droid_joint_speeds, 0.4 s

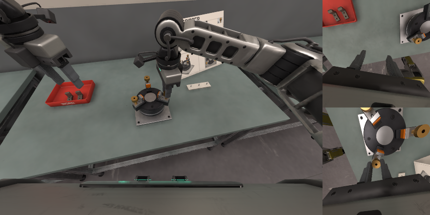R joints 80 18 -78 100 -98 101 154, 403 -20 999, 1 0 -100, 96 28 0, 24. L joints 90 67 -69 120 -79 108 -139, 359 277 1090, 0 0 -100, -24 -97 0, 60. Torso joints 446. Base. Head 0 55. Camera 112 0 1308, 57 0 -82, 0 -100 0

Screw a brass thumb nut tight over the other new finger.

[0.00, 0.00, 0.00, 0.00, 0.00, 0.00, 0.01, 0.66, 0.00, 0.00, 0.00, 0.00, 0.00, 0.00, 0.00, 0.46, 0.000, 0.000, 0.000, 0.000, 0.00, 0.00]
